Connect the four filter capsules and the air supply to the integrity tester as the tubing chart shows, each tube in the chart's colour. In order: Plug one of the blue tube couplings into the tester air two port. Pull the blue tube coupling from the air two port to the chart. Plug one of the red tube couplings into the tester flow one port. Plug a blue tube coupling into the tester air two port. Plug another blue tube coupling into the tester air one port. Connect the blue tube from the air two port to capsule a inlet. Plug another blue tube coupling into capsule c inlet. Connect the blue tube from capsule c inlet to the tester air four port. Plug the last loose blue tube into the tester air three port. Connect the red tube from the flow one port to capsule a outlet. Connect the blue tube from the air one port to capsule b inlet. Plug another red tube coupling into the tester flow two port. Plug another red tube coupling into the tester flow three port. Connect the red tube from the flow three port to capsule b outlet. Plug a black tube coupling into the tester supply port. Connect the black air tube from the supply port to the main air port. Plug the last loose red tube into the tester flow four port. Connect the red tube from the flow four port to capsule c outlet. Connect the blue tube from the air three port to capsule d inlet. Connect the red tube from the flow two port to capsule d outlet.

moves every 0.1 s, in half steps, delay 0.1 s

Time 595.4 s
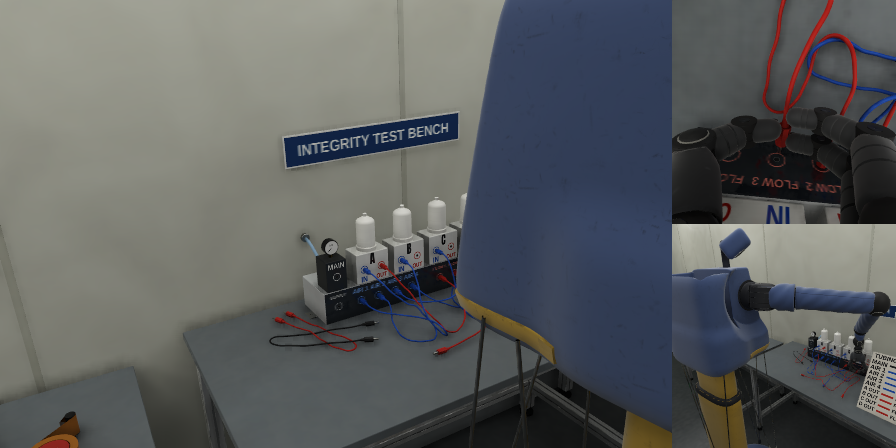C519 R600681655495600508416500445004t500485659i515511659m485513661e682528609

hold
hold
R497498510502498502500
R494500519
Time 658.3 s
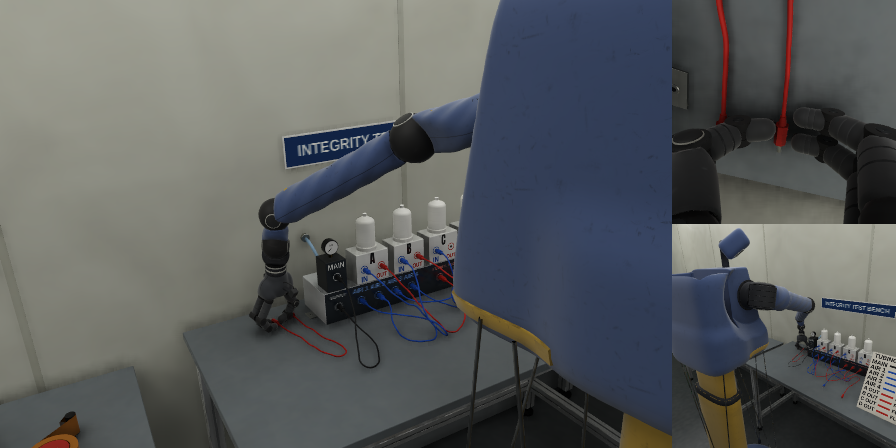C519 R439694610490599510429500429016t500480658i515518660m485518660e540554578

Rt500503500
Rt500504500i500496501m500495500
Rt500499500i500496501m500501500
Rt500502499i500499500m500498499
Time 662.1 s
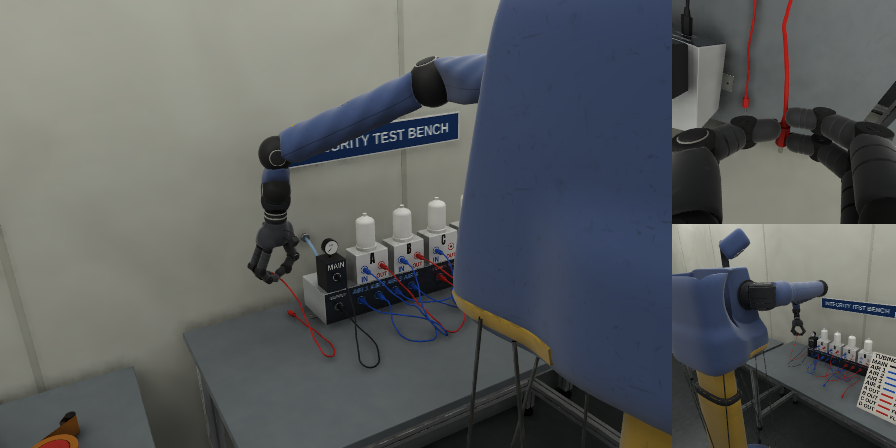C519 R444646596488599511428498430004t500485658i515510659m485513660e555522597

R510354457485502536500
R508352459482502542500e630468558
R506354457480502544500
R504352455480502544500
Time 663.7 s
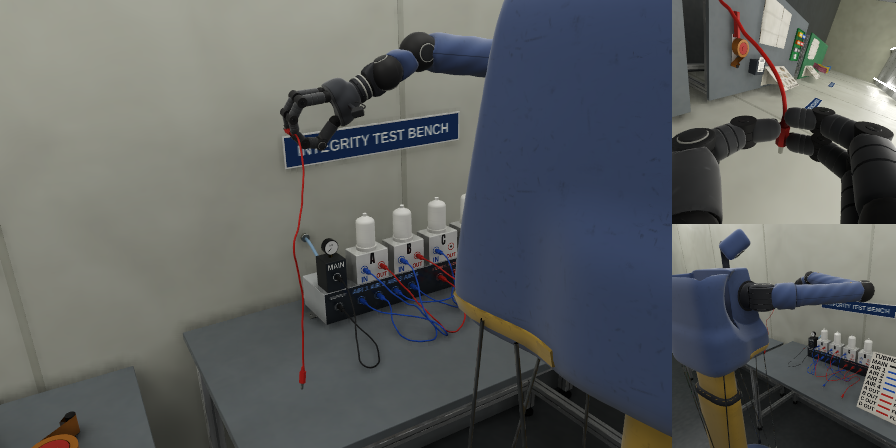C519 R472543554415542467471412464004t500485659i515510659m485513660e645519618

R639498479e651506466
R639506503498498498500e660502455
R633508526504500498500e663496442
R628518536508504497500e660498433
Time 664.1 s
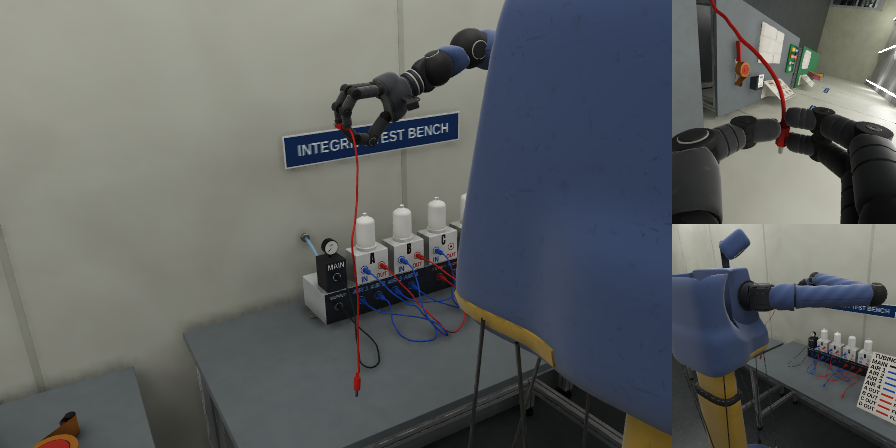C519 R501542549416540463470410469004t500485659i515510659m485513660e675519612

R623518545512506499500e659492421
R619522545514508499500e653490413
R617522547516510498500
R619530549520510496500
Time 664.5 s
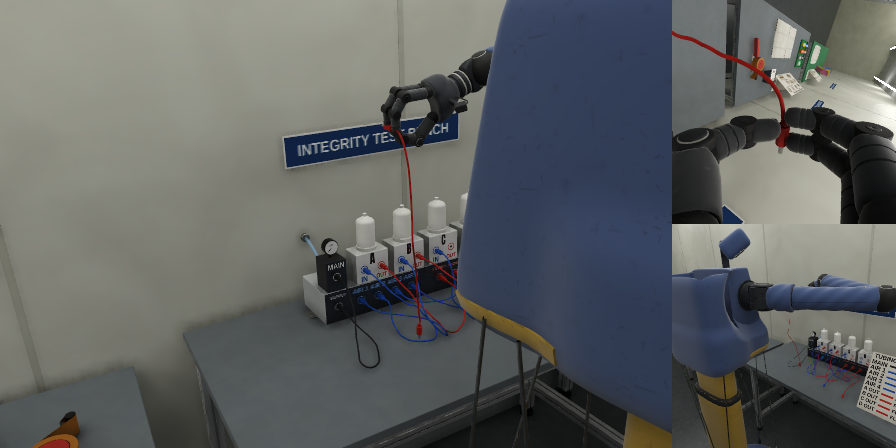C519 R527546558415543470468413463004t500485659i515510659m485513660e707517597

R622540553523512492500
R616556557525512488500
R606570560526512481500
R595584565526512475500
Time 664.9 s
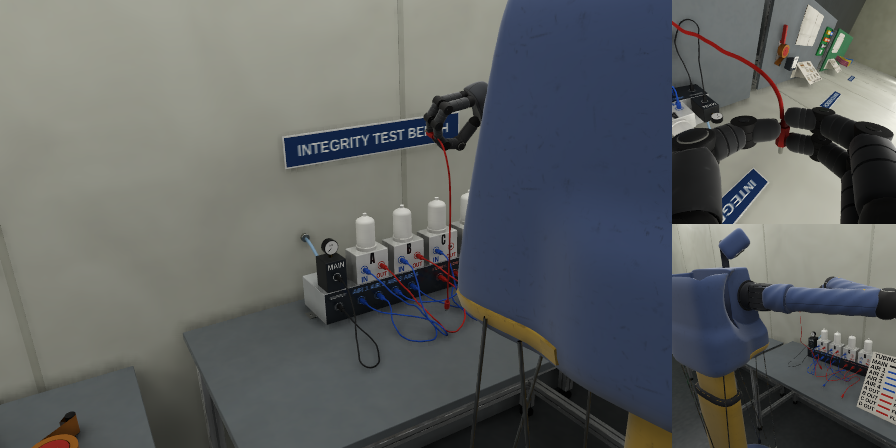C519 R552555570415550485461421453004t500485659i515510659m485513660e733515576

R585592566525512471500
R581600567523512468500
R579602567523510464500
R577600567519508462500
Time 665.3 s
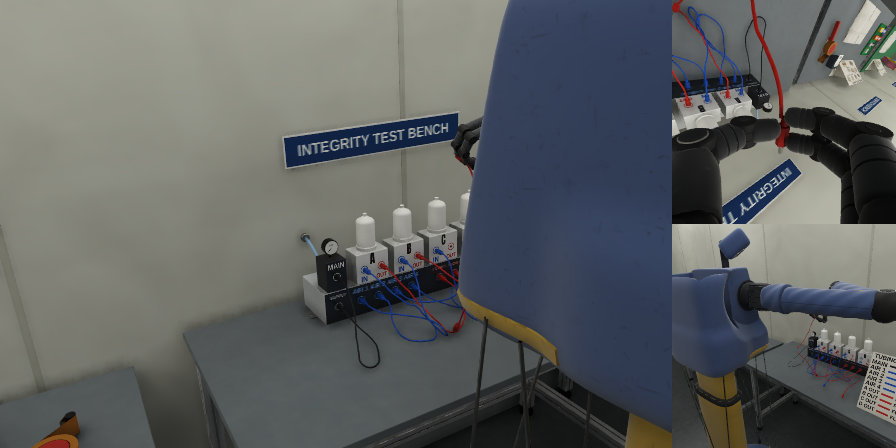C519 R571574584425566502445438444004t500485659i515510659m485513660e742514565

R573600569517508462500
R569604572512508461500
R563606574510508461500
R560604579506506459500
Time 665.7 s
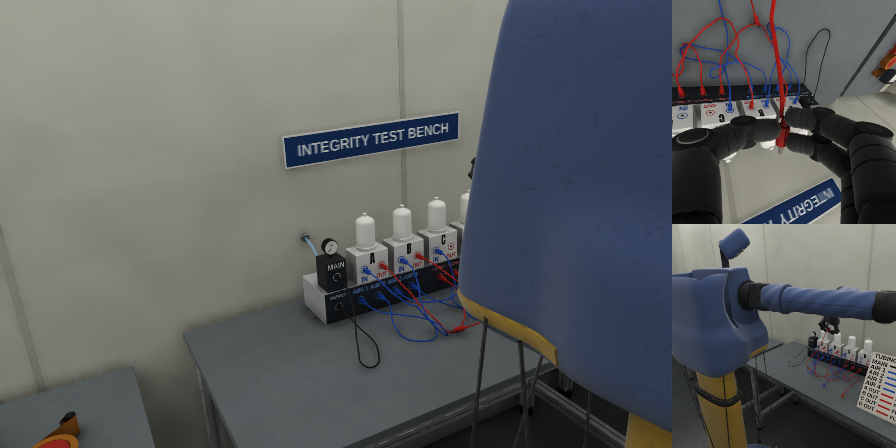C519 R588596600444582513429461441004t500485659i515510659m485513660e740515567

R558606579502504460500e449524557
R554606581500504460500e440524562
R552608579498504460500e430524567
R548612580494504460500e420536570
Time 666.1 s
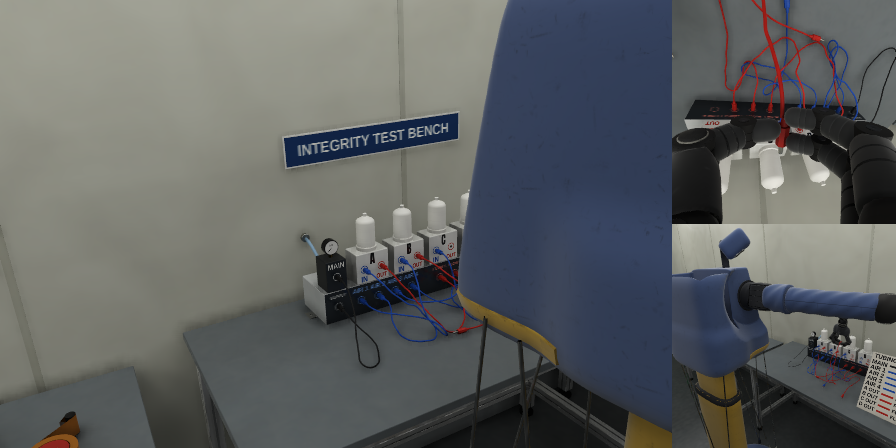C519 R600619617467593516420481443004t500485659i515510659m485513660e731520578

R542614580495504464500t500519487i500486492e424542563
R535616577496504474500e432540551
R533620575498502484500e449538535
R529620576
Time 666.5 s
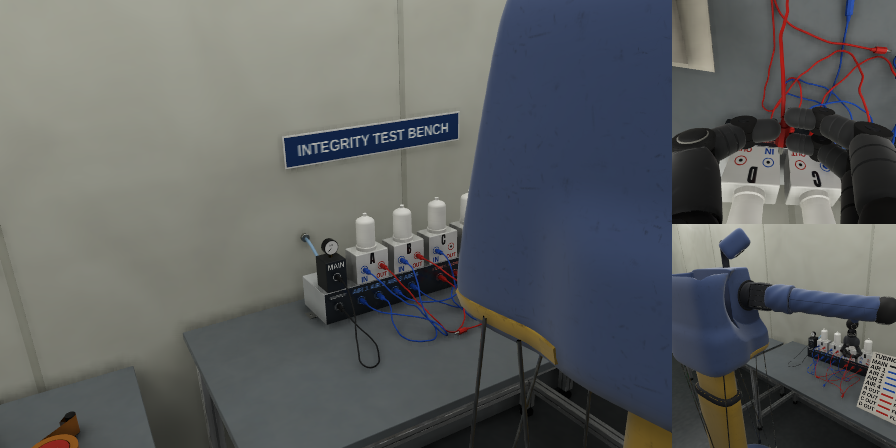C519 R610643634489599511417497445004t500485659i515510659m485513660e716527590

R525618572
R521608568
R510590563
R495566555502502500500
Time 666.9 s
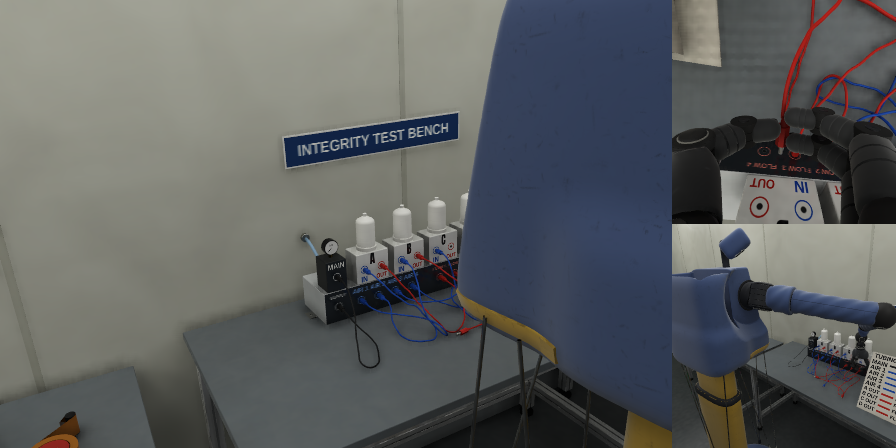C519 R616668650492599510416499445004t500485659i515510659m485513660e708536594

R486546547e452526525
R480530542
R481518532
R491508515
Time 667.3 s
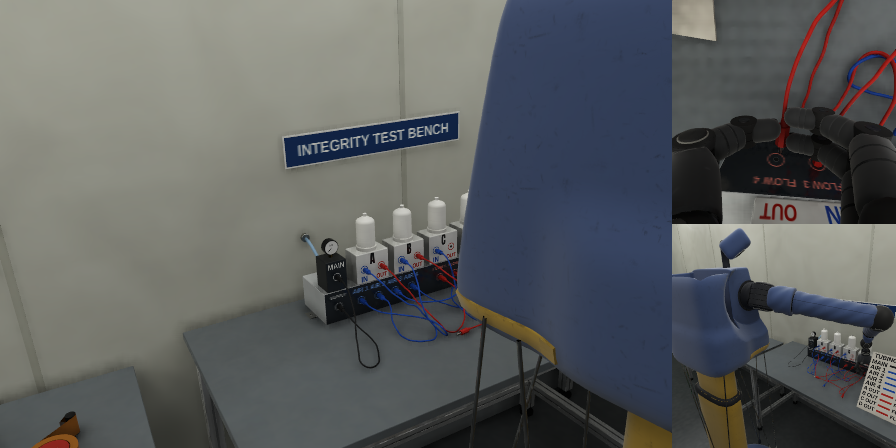C519 R614679660493599510416499446004t500485659i515510659m485513660e699541599

hold
R500496498
hold
hold
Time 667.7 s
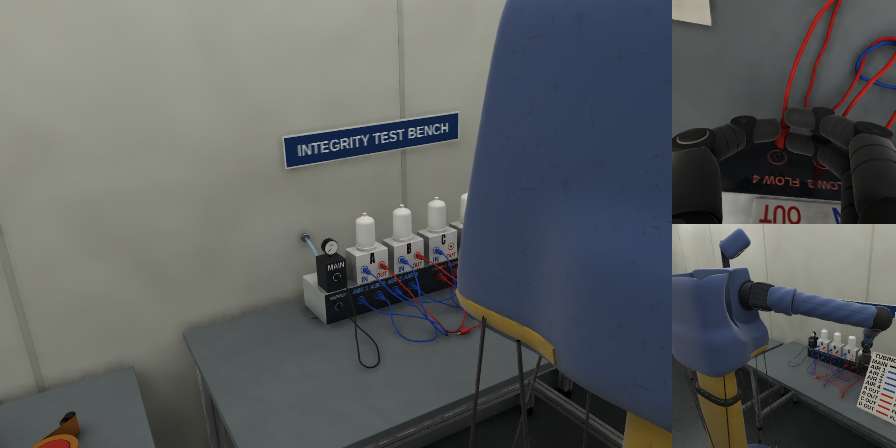C519 R613681663493599511416500446004t500485659i515510659m485513660e697542600

hold
hold
R500494498
hold
hold
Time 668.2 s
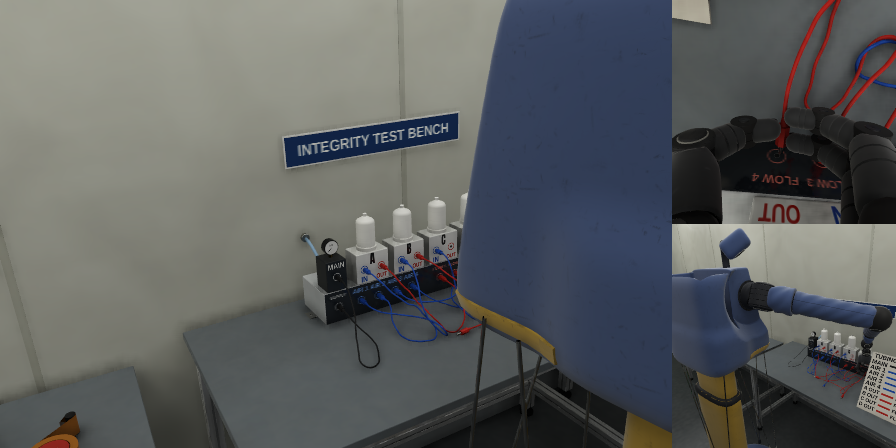C519 R613681663493599511416500446004t500485659i515510659m485513660e697542600

hold
R496496504493504495500
R495496509487508491500
R493498511
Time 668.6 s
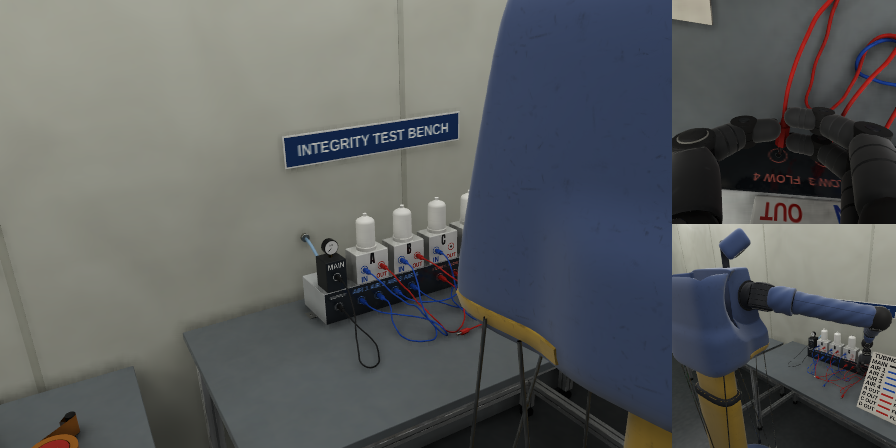C519 R612680664495600508415500447004t500485659i515510659m485513660e696542601

R495502507
R498502504500500498500
R496500500
R496500502
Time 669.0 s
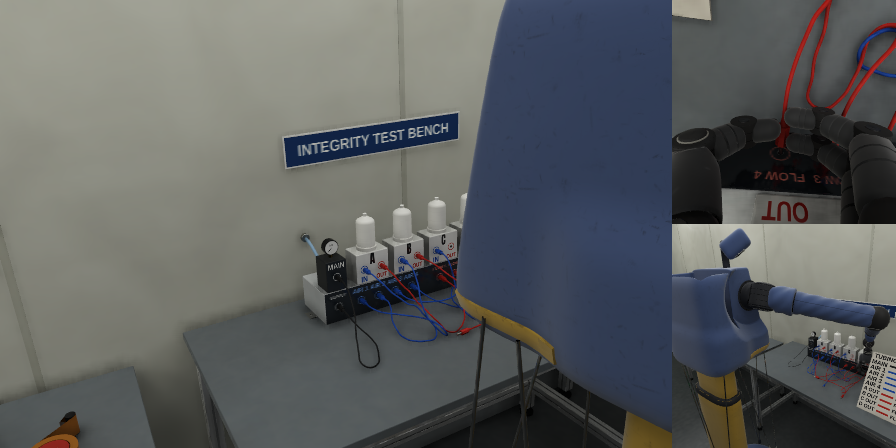C519 R612682666497600505414500449004t500485659i515510659m485513660e690544603

R496500502
R498500502
R498496502
R496494502
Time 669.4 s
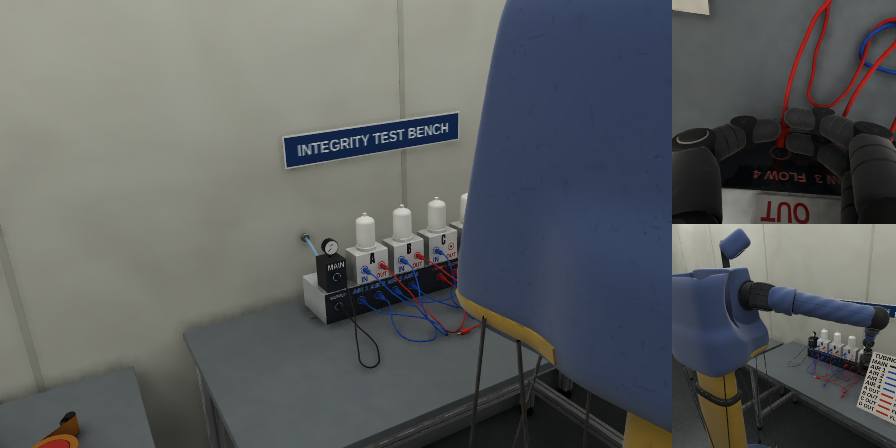C519 R611682667497600505414500449004t500485659i515510659m485513660e689544603

R496494502
hold
hold
R494496505
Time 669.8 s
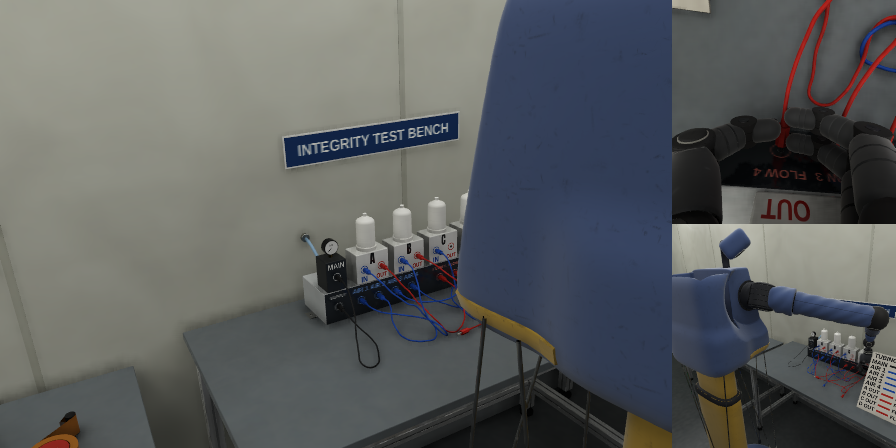C519 R611682667497600505414500449004t500485659i515510659m485513660e688544604

R493496509
R491494511502500502500
R491494511504500504500
R491494513
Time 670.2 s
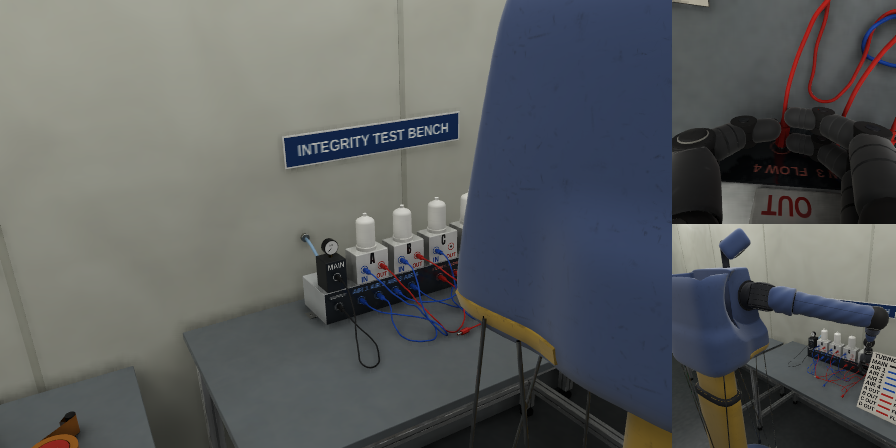C519 R610682668497600505414500449004t500485659i515510659m485513660e688545604

R491494513
R491494511502500500500
hold
hold
